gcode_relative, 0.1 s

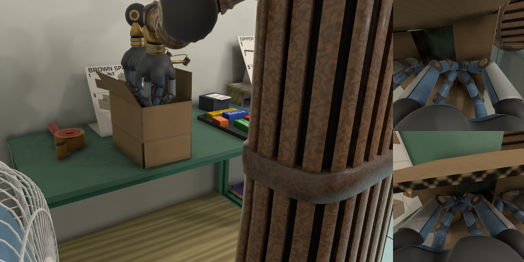R 629 5 993, -7 1 -100, -56 83 5, 0, tips 0 -8 179, 10 0 180, 0 9 180, -10 1 180. L 508 31 994, 17 -4 -98, -82 -56 -12, 15, tips 0 17 176, 14 0 178, 0 -17 178, -18 0 177. Base. Camera -447 615 1296, 73 -59 -33, -62 -78 1

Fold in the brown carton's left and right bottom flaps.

T2 G91 G1 X0.0 Y0.0 Z0.0 A0.0 B0.0 C0.0 S15.1
T2 M100 (thumb) 0.0 -2.3 0.3
T2 M100 (index) -2.6 0.2 -0.1
T2 M100 (middle) -0.2 2.3 0.7
T2 M100 (ring) 1.7 0.0 -0.1
